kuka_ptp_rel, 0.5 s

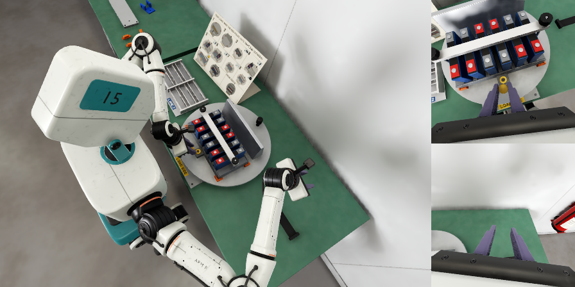R joints 137 68 -123 111 -109 72 61, 564 -411 283, 67 -22 -71, -32 -95 0, 42. L joints 115 10 -102 132 -99 74 108, 321 -11 128, 38 -10 -92, -27 -96 0, 24. Torso joints 320. Base. Camera 106 -384 1096, 30 31 -90, 81 -59 6

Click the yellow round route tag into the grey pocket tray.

L: PTP_REL {A1 -1.67, A2 0.86, A3 -1.55, A4 -4.08, A5 -1.63, A6 -1.59, A7 -4.84}
L: GRIP(0.0)
